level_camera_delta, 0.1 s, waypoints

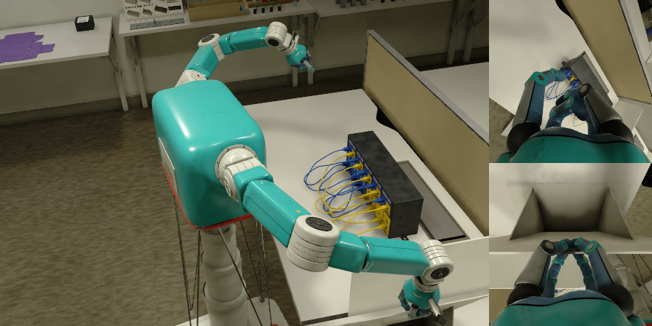R 358 1055 808, -3 99 14, -82 -10 56, 7, tips 0 -7 123, 7 0 123, 0 13 124, -13 0 123. L 198 839 1789, 60 76 23, 71 -65 28, 0, tips 0 -18 95, 19 0 123, 0 16 67, -19 0 123. Base. Camera 2014, -4 58 81, 100 7 0

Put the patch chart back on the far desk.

R496492519499500498493t500517489i478500484m500475484r522500486 L500500500t500494489i499500499m500500509r500500499 B500500499
